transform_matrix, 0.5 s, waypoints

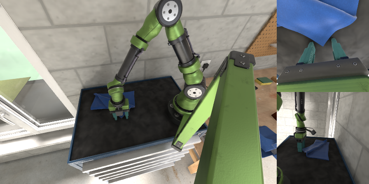R 275 207 15, 0 0 -100, -77 -64 0, 50. Camera 23 432 547, 37 -59 -72, -85 -53 0
matrix: 0.638 -0.770 0.003 0.275 -0.770 -0.638 -0.003 0.207 0.005 0.000 -1.000 0.015; gripper: 0.050

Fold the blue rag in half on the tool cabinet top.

matrix: 0.639 -0.770 0.003 0.276 -0.770 -0.639 -0.003 0.207 0.005 -0.001 -1.000 0.014; gripper: 0.002
